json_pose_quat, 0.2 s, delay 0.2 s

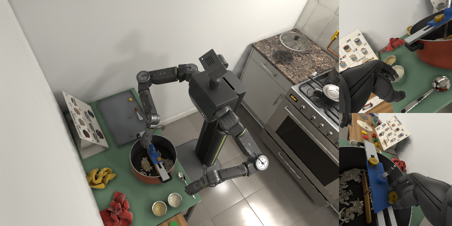R 492 15 177, 0 0 -100, 78 62 0, 4, tips -2 27 105, 27 51 105, 5 38 59, -9 35 52, -18 34 47. L 371 357 123, 0 -24 -97, -100 0 0, 35, tips 13 -15 105, 18 -63 105, 3 -63 105, -10 -64 102, -24 -66 92. Base. Camera 820 720 1620, -33 -49 -81, -88 48 6
{"right": {"position": [0.492, 0.015, 0.177], "rotation": [0.001, 0.433, 0.901, -0.001], "gripper": 0.004, "thumb": [-0.002, 0.027, 0.105], "index": [0.027, 0.051, 0.105], "middle": [0.005, 0.038, 0.059], "ring": [-0.009, 0.035, 0.052], "little": [-0.018, 0.034, 0.047]}, "left": {"position": [0.371, 0.357, 0.123], "rotation": [0.087, 0.701, -0.703, 0.084], "gripper": 0.035, "thumb": [0.013, -0.015, 0.105], "index": [0.018, -0.063, 0.105], "middle": [0.003, -0.063, 0.105], "ring": [-0.010, -0.064, 0.102], "little": [-0.024, -0.066, 0.092]}, "base": [0.000, 0.000, 0.000]}

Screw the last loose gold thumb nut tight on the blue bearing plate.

{"right": {"gripper": 0.000, "thumb": [0.009, 0.033, 0.105], "index": [0.021, 0.043, 0.102], "middle": [0.005, 0.038, 0.058], "little": [-0.018, 0.034, 0.046]}, "left": {"gripper": 0.036, "thumb": [0.013, -0.015, 0.104], "index": [0.018, -0.062, 0.105], "ring": [-0.010, -0.063, 0.102]}}
